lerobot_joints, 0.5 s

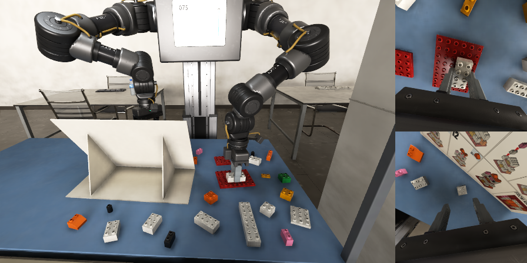R joints 76 27 -124 135 -68 -37 -30, 276 -218 132, 0 0 -100, 70 -71 -1, 52. L joints 70 11 -119 84 -56 -16 78, 441 112 29, -1 0 -100, 100 8 -1, 30. Torso joints 906. Base. Camera 996 -26 436, -92 1 -38, 2 100 -2
{"right_j1.pos": 76.1, "right_j2.pos": 26.8, "right_j3.pos": -124.5, "right_j4.pos": 135.3, "right_j5.pos": -67.8, "right_j6.pos": -37.1, "right_j7.pos": -30.0, "right_grip.pos": 47, "left_j1.pos": 69.6, "left_j2.pos": 11.0, "left_j3.pos": -118.6, "left_j4.pos": 84.5, "left_j5.pos": -55.8, "left_j6.pos": -16.5, "left_j7.pos": 77.8, "left_grip.pos": 28, "t1.pos": 905.5, "forward.pos": 0.0, "left.pos": 0.0, "turn_left.pos": 0.0}

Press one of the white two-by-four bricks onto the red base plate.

{"right_j1.pos": 76.1, "right_j2.pos": 26.9, "right_j3.pos": -124.4, "right_j4.pos": 135.2, "right_j5.pos": -67.7, "right_j6.pos": -37.0, "right_j7.pos": -30.3, "right_grip.pos": 47, "left_j1.pos": 69.1, "left_j2.pos": 10.8, "left_j3.pos": -118.7, "left_j4.pos": 83.3, "left_j5.pos": -55.3, "left_j6.pos": -16.3, "left_j7.pos": 77.0, "left_grip.pos": 0, "t1.pos": 905.4, "forward.pos": -0.1, "left.pos": 0.0, "turn_left.pos": 0.0}
